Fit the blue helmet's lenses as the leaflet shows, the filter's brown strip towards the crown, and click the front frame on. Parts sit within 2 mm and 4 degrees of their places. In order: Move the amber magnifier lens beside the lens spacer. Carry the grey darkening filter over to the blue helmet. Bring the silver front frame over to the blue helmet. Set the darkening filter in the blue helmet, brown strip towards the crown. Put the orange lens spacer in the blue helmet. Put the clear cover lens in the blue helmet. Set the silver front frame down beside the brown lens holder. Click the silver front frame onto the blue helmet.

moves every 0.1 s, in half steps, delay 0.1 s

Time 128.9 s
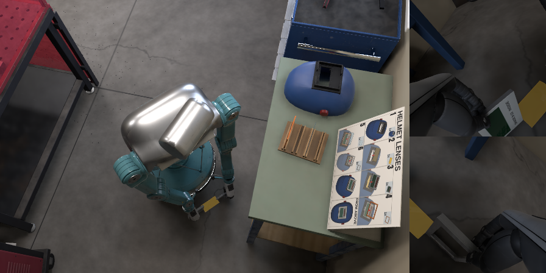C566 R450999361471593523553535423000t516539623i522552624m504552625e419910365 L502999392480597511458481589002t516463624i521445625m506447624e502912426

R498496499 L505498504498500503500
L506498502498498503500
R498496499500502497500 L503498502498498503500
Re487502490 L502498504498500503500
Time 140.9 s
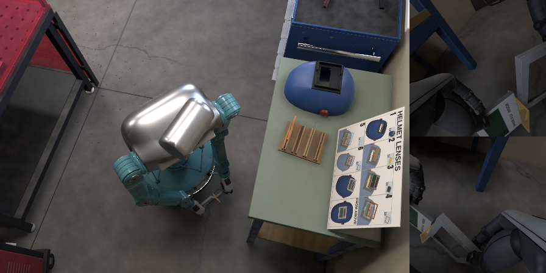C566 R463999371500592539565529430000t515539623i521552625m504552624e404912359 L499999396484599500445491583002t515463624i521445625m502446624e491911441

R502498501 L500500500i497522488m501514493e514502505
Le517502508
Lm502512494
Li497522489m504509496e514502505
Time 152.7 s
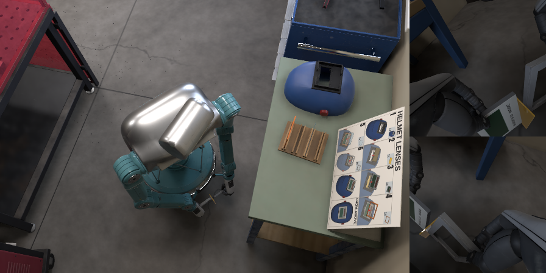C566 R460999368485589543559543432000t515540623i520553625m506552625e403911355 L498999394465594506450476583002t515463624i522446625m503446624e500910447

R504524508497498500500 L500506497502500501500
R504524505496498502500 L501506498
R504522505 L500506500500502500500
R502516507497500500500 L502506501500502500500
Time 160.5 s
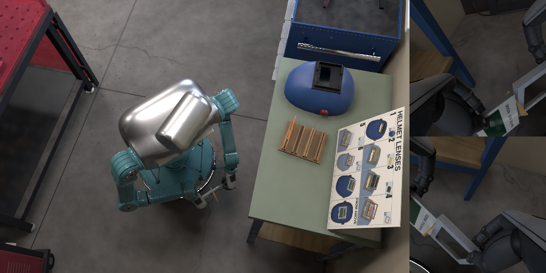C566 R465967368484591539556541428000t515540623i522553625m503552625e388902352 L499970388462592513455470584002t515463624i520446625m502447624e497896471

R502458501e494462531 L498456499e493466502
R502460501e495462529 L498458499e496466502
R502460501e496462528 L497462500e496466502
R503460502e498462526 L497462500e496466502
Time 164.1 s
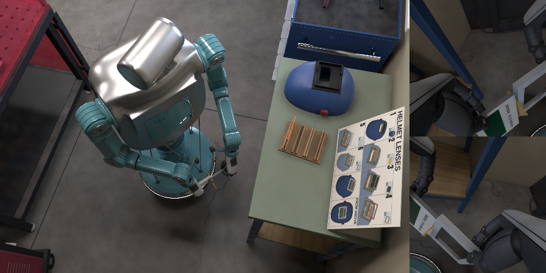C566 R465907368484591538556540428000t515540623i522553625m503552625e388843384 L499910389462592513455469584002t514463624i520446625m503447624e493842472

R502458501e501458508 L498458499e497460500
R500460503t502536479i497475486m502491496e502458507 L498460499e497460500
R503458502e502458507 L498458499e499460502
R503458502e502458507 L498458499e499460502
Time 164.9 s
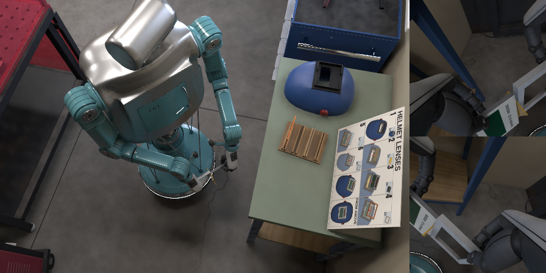C566 R465889368484591538556540428000t515540623i521553625m505552625e389825387 L499892388462592513455469584002t514463624i520446625m503447624e492824472

R500460503e502458507 L497460500e499460502
R500460503e502458507 L497460500e497458500
R502458501e502456507 L498458499e497458500
R502456501e502456507 L498456499e497458500
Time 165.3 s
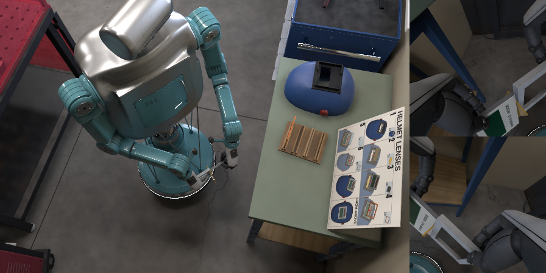C566 R465881368484591539556540428000t515540623i521553625m505552625e390816388 L499884389462592513455469584002t514463624i520446625m503447624e492815472

R502460504e504456508 L498458499e497458500
R502460504503500500500e504456508 L497460500e499458502
R502458501e504458508 L497460500e499458502
R502460501e504458508 L498460499e497460500
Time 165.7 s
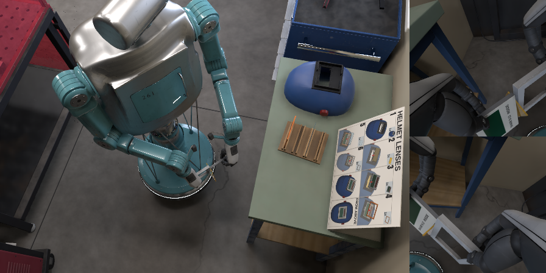C566 R465872368484591539556541428000t515540623i521553625m505552625e390807390 L499875389462592513455469584002t514463624i520446625m503447624e492806472

R500466503e504458508 L498466499e497460498
R502474504e505460506 L498474499e498462496
R503482502e505474506 L497482500e498474499
Re502488507 Le500488500
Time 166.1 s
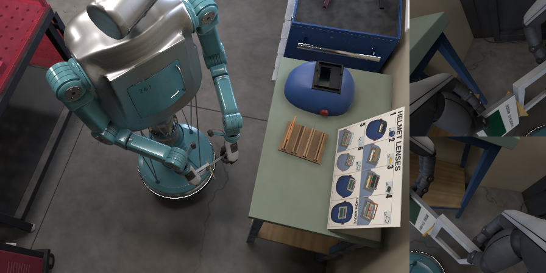C566 R465864369484591539556541428000t515540623i521553625m505552625e391798391 L499867389462592513455469584002t514463624i520446625m503447624e492798472

hold
R502498501 L498498499
hold
hold
hold
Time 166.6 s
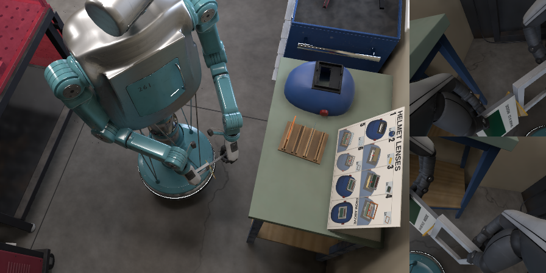C566 R465864369484591539556541428000t515540623i521553625m505552625e392797392 L499866389462592513455469584002t514463624i520446625m503447624e492796472

R502494501 L498494499
R502486501e494490485 L498486499e497490500
R502476501e491476473 L498478499e497478500
R503466500e492462471 L498466499e498466499
R502458501e491456473 L498458499e500460500
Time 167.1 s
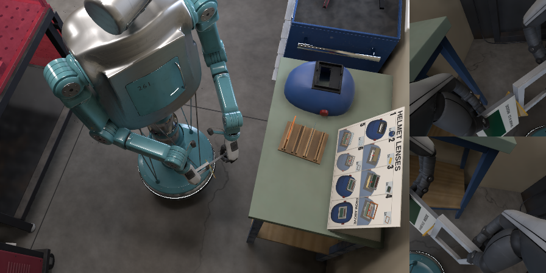C566 R465861368484591539556541428000t515540623i521553625m505552625e390794389 L499864389462592513455469584002t514463624i520446625m503447624e491794472

R503450502e491454473 L498450499e499458502
R502448501e492454478 L497448500e498458503
R502452501e496456489 L498452499e499458502
R502458501e500458497 L498458499e500458500
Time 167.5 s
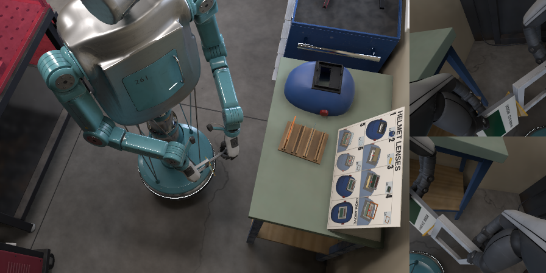C566 R465851368484591539556541428000t515540623i521553625m505552625e389785384 L499854389462592513455469584002t514463624i520446625m503447624e491785472

R503458502e500458500 L500458500e499460502
R503460502e502458501 L500460500e497460500
R500460503t503535480e500458503 L497460500e497458500
R500456503e499458502 L497456500e500458500
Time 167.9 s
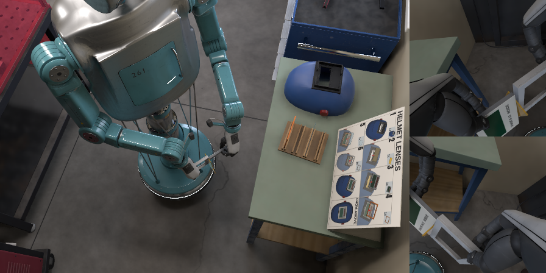C566 R465842368484591539556541428000t515540623i521553625m505552625e389776383 L499845389462592513455469584002t514463624i520446625m503447624e491776472

R502458501e500458500 L498458499e500458500
R503458502e502458501 L498460499e498458499
R503458502e500458503 L498458499e498458499
R502456501e499458502 L498456499e499458502
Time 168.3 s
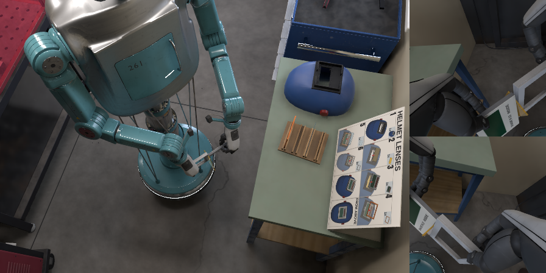C566 R465833368484591539556541428000t515540623i521553625m505552625e389766383 L499836389462592513455469584002t514463624i520446625m503447624e491767472

R500458503e499458502 L498458499e499458502
R500460503e500458500 L497460500e498458499
R503460502e502458501 L498458499e498458499
R502458501e502458501 L498458499e498458499
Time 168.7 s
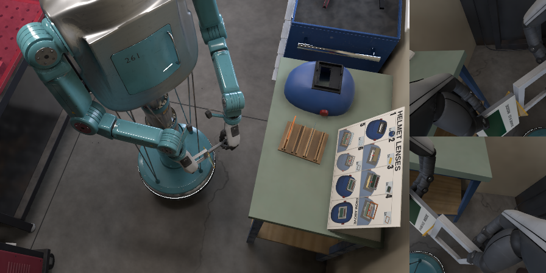C566 R465824369484591539556541428000t515540623i521553625m505552625e389757383 L499827389462592513455469584002t514463624i520446625m503447624e491758472

R502458501e502458501 L498458499e498458499
R502458501e500458500 L498458499e500458500
R503462502e502458501 L498462499e498458499
R502472501e503460502 L498472499e498460496
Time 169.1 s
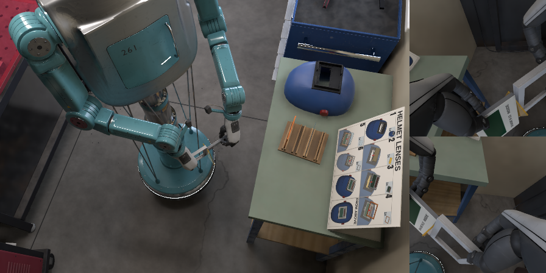C566 R465815368484591539556541428000t515540623i521553625m505552625e389748384 L499818389462592513455469584002t514463624i520446625m503447624e491749472

R502484501e502474501 L498482499e498474496
hold
hold
hold
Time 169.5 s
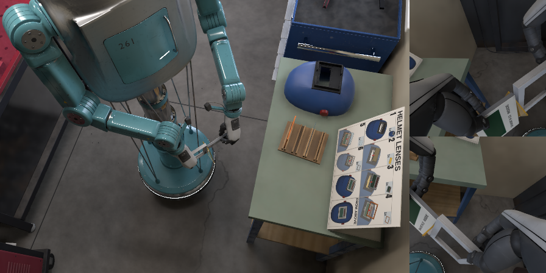C566 R465811368484591539556541428000t515540623i521553625m505552625e389742384 L499814389462592513455469584002t514463624i520446625m503447624e491743471

hold
R503494502 L498494499
R504488501 L500488497e513498503
R505480496 L502480494e522496504
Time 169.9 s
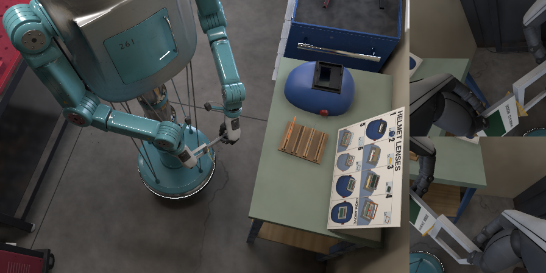C566 R465811368484591539556541428000t515540623i521553625m505552625e389743384 L499813389462592513455469584002t514463624i520446625m503447624e491744471

R506474495 L505474491e522496502
R508466493 L506466489e516496499
R509456492 L506458489e511496499
R510450490e503494477 L507452488e511498496
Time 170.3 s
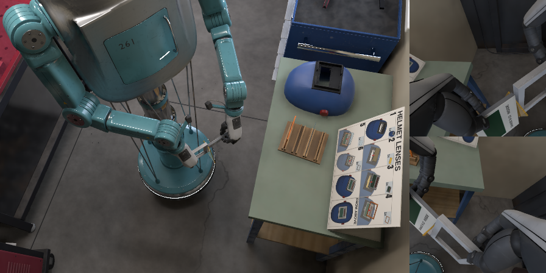C566 R466805367484591539556541428000t515540623i521553625m505552625e389742383 L500807387462592513455469584002t514463624i520446625m503447624e495743472

R511448489e501492466 L508448483
R511448486e506492469 L509446485
R512450484e509492479 L509448485
R513452483 L512452481
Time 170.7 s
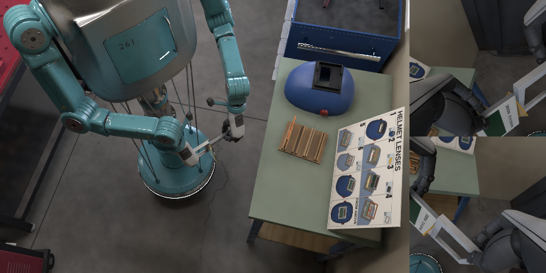C566 R468794364484591539556541428000t515540623i521553625m505552625e390741377 L502797384462592513455469584002t514463624i520446625m503447624e497742471

R516456479t504535480 L516454477
R521460473 L516458472
R523464470e524482466 L520462468
R526466467e524476456 L524468463
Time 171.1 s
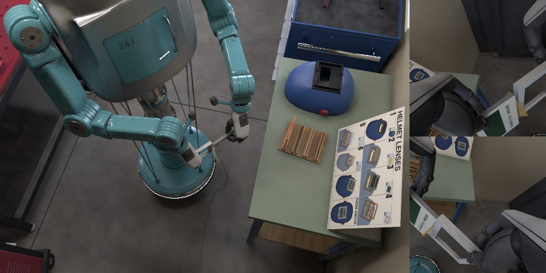C566 R472785359484591539556541428000t515540623i521553625m505552625e393739373 L505788379462592513455469584002t514463624i520446625m503447624e500742466

R527468462e528476461 L525472461
R528472461 L527472462
R529472462 L528472464
R528472464 L527472462
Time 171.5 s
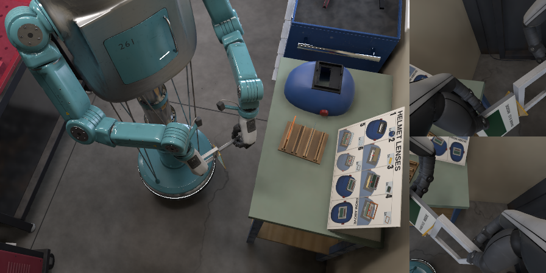C566 R477779351484590539556541428000t515540623i521553625m505552625e399734365 L511782371462592513455469584002t514463624i520446625m503447624e504740458

R528474464 L526472460
R528474464 L525470458e529478459
R528472464 L523470460e535474464
R526472467 L524472463e529476466
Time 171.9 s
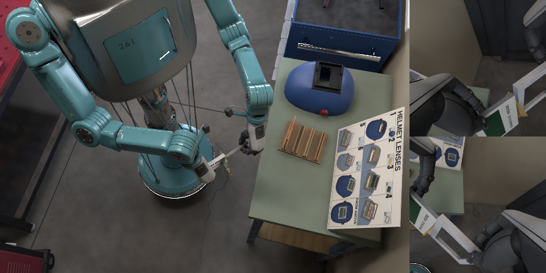C566 R483773343484590540556541428000t515540623i521553625m505552625e406729361 L516776363462592513455469584002t514463624i520446625m503447624e509736449

R524474473 L521476466e519478466
R520478475 L516480472
R516484477 L512482479
R511490486 L507488485
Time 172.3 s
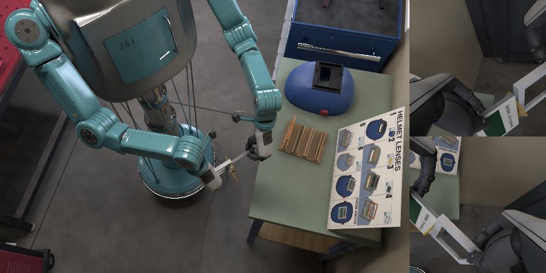C566 R487768337484590540556541428000t515540623i521553625m505552625e412724358 L521772357462592513455469584002t514463624i520446625m503447624e514731442

R508494493 L505492491
R505496496
hold
hold
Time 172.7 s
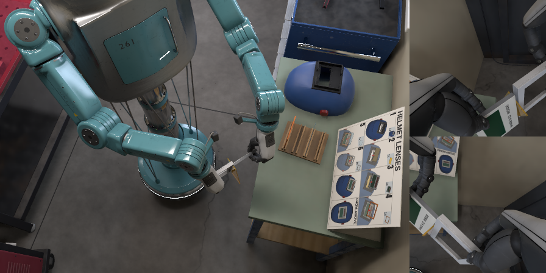C566 R489767335484590539556541428000t515540623i521553625m505552625e414722356 L522770355462592513455469584002t514463624i520446625m503447624e515730439

hold
B500502503
B502507511
B504514522
B506522534
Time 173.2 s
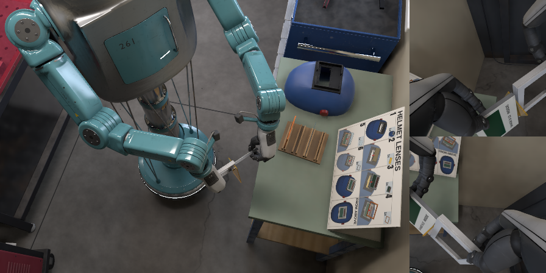C566 R491767336484591539557541429000t515540623i521553625m505552625e416722357 L524770356462592513453469583002t514463624i520446625m503447624e516730441

B508530545
L503500502 B510536554
B511540562
B512544568
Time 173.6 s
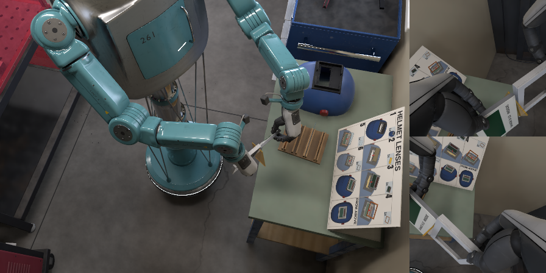C566 R516767350478590537566541437000t515540623i521553625m505552625e439722361 L546770375461592507443469576002t514463624i520446625m503447624e527730457

B512547572
B512549575
B512549576
B512548574
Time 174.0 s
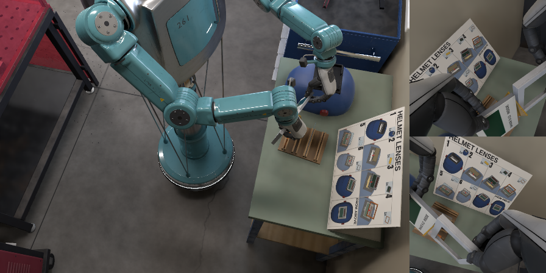C566 R553767380471590531578541453000t515540623i521553625m505552625e476722373 L577770411460592498428469562002t514463624i520446625m503447624e540730487

B512546571
B511542566
B510538559
B509533550
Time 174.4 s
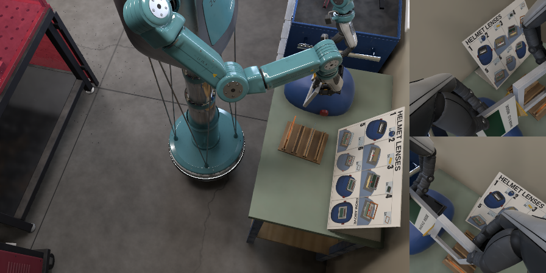C566 R583767418464590524586541471000t515540623i521553625m505552625e508722394 L599770453461592489416469544002t514463624i520446625m503447624e545730519

B507526541
B505519530
B504512519
hold
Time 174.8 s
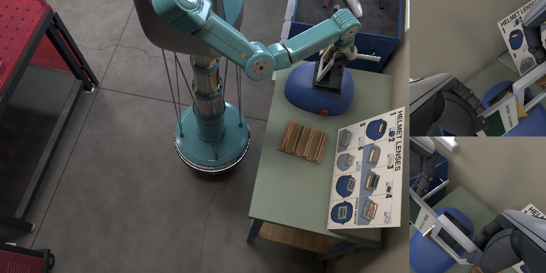C566 R596767443462590518589541483000t515540623i521553625m505552625e525722410 L607770481463591484411469533002t514463624i520446625m503447624e545730538

hold
hold
hold
hold
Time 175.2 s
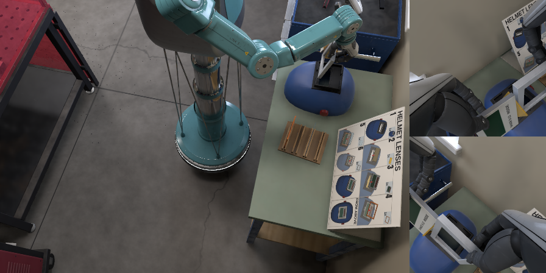C566 R597767445462591518590541484000t515540623i521553625m505552625e527722411 L608770482463592484410469532002t514463624i520446625m503447624e545730540

hold
hold
hold
hold
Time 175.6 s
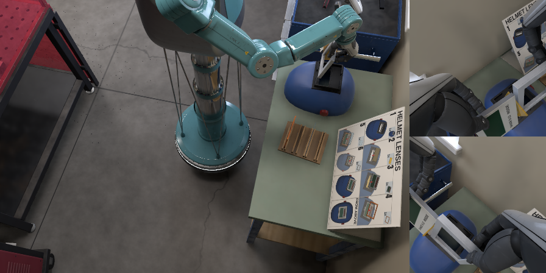C566 R597767445462591518590541484000t515540623i521553625m505552625e527722411 L608770483463592484410469532002t514463624i520446625m503447624e546730540

hold
hold
R502502501500500500500 L502502501
R500506503 L500508503
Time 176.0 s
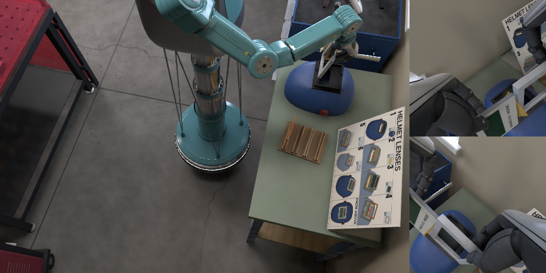C566 R597767445462591518590541484000t515540623i521553625m505552625e527722411 L608770483463592484410469532002t514463624i520446625m503447624e546730540

R501510506497500500500 L501514506497500500500
R501514508 L498522509496498502500
R501518511497498500500 L500526510494498501500
R501520511494498501500 L500526510
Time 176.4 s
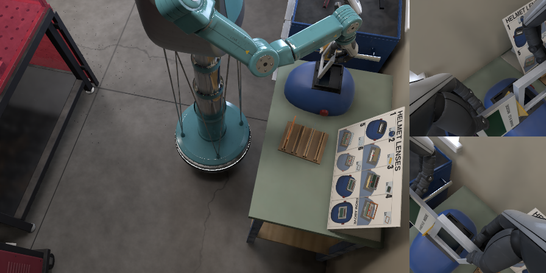C566 R597769446461591517590541483000t515540623i521553625m505552625e527721412 L608773484463591483410469532002t514463624i520446625m503447624e545730541

R501518508 L499524507496500502500
R501518506497500500500e504496501 L498522506
R502520504e505494496 L499520504497500500500
R502518501e504496495 L500518500
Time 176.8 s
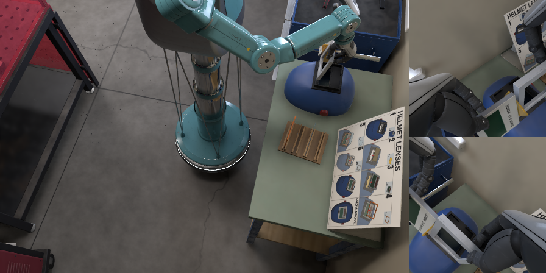C566 R597773448460591513589541483000t515540623i521553625m505552625e528721414 L608778485462590480410469532002t514463624i520446625m503447624e543731542

R500518500 L500516500
R498516499 L498516499
R500512500 L500512500
R500508500 L500506500
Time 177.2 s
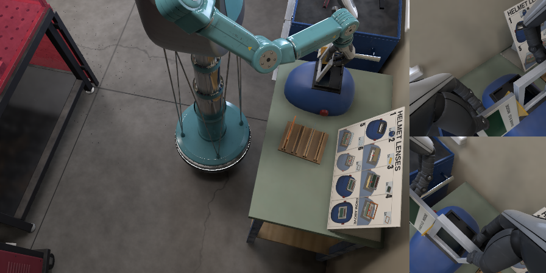C566 R597777448460591513589541483000t515540623i521553625m505552625e528720414 L608782486462590479410470532002t514463624i520446625m503446624e543732541

R500504500 L501502498
hold
hold
hold
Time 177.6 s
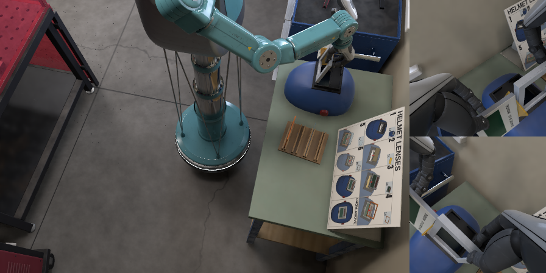C566 R597778448460591513589541483000t515540623i521553625m505552625e528721414 L608783485462590479410470532002t514463624i520446625m503446624e543732541

R502500501 L500500500
R504502501 L500502500500498500500
R506502499500498500500 L503504500
R506504499e508490496 L504506498
R504506501e508490493 L501506498
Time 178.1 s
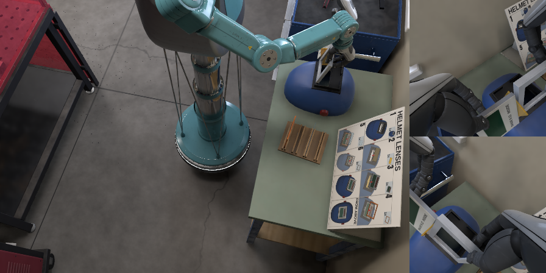C566 R598779447460591513589541483000t515540623i521552625m505552625e529720415 L608783485462590479410470532002t514463624i520446625m503446624e543732541

R503506500e505494494 L500506500
R500506500e501498498 L500506500500498500500
R503504500 L501506498
R506504499 L504504498
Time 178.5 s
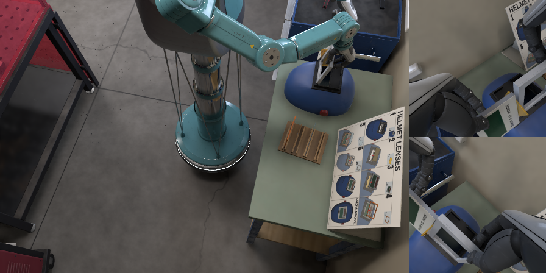C566 R599780447460591512589542483000t515540623i521553625m505552625e530718414 L609785485462590479410470531002t514463624i520446625m503446624e543732540

R508502499 L507502498e510492503
R511500499501498498500 L510500497t507461479m502512494e515490507
R511500499 L510500497e515490504
R511502499e511486499 L511502496
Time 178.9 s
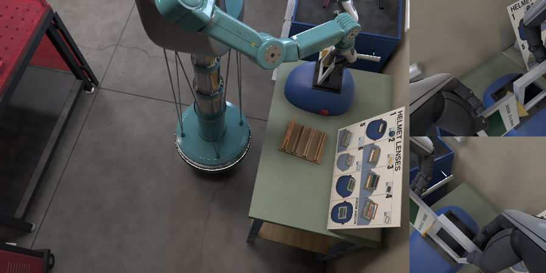C566 R600781447460591512590541484000t515540623i521553625m505552625e531717415 L610785485463590479410470531002t514463624i520446625m503446624e545730541

R510502500e514482498 L511500496
R510502497e512486501 L509502495
R508502499e509490505 L508502496
R508502499e510488503 L506502495
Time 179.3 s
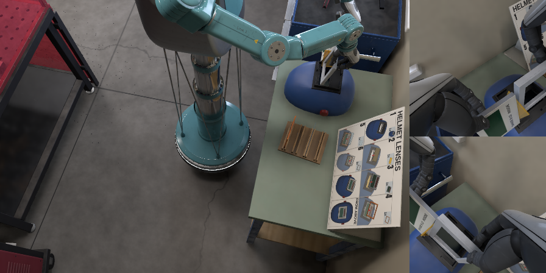C566 R602781446460591512590541484000t515540623i521553625m505552625e534714415 L612786485462590479410470531002t515463624i520446625m505446624e547729540

Re509492502 L505502496
R503500500
R502500501t505535480i498475486m500490495
hold
